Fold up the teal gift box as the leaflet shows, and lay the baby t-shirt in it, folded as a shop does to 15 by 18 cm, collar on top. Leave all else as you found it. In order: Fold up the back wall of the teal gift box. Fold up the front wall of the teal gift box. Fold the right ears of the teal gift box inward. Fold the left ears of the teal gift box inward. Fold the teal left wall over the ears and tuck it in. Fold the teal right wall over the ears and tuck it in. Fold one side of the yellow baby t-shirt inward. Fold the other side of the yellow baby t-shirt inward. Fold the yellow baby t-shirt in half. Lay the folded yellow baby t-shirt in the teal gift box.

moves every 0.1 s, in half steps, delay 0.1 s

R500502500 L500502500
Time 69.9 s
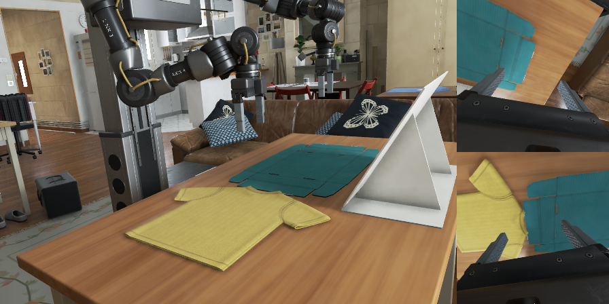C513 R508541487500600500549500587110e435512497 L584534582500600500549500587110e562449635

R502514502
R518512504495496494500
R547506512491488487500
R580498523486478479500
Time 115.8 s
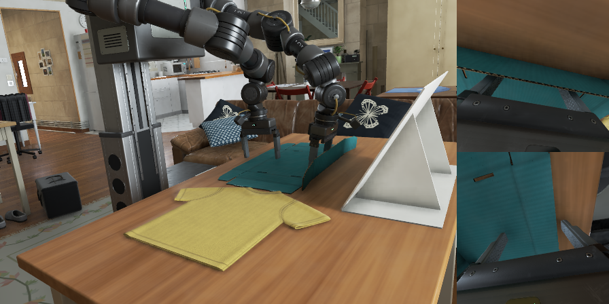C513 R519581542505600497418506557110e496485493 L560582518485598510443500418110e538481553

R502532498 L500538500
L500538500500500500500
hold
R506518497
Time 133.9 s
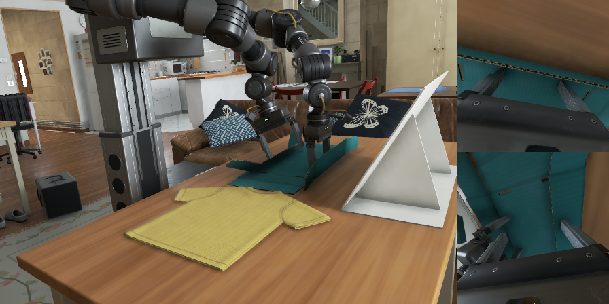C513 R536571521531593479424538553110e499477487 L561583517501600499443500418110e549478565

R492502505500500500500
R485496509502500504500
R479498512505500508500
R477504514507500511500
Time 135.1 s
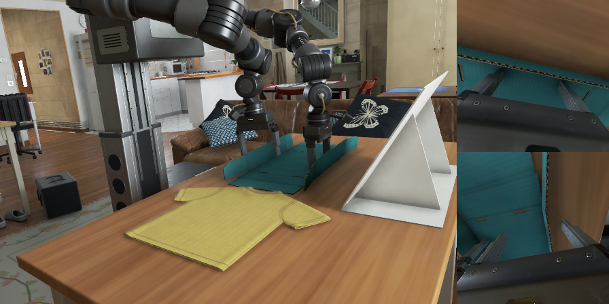C513 R513574516505600497418506557110e491480465 L561583517501600499443500418110e549478565

R455534428505500508500
R472524454
R490520479
hold
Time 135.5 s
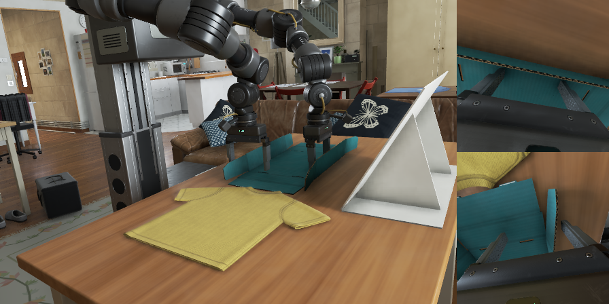C513 R505577505500600500418500557110e486481455 L561583517501600499443500418110e549478565

hold
hold
L491540509
L495530507
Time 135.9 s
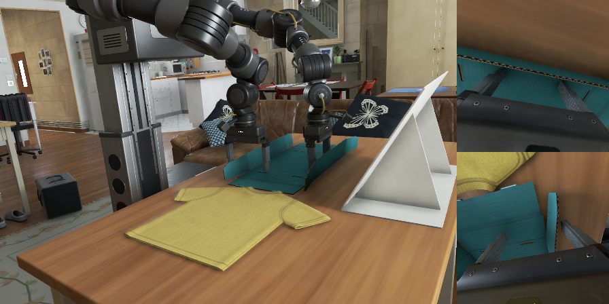C513 R505577505500600500418500557110e486481455 L561583517501600499443500418110e549478565

L498520504
L500508504502498502500
L495500514500486502500
L486492525500470500500
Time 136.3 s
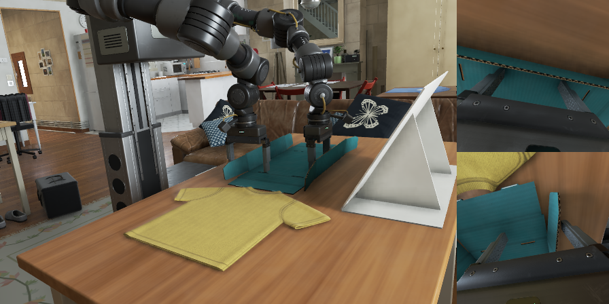C513 R505577504500600500418500557110e486481455 L561582518500600501444500417110e550477566

L481498534500460500500
L483506532500458500500
L485514532500458500500
L487516531500458500500
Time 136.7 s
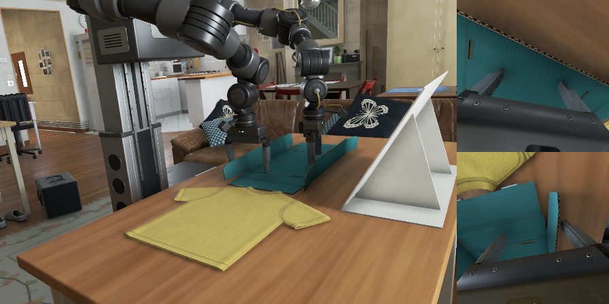C513 R505577505500600500418500557110e486481455 L558579524500600500467500406110e555477574

L487516529500458500500
L489516529500458502500
L490514525500458500500
L494514527500458500500
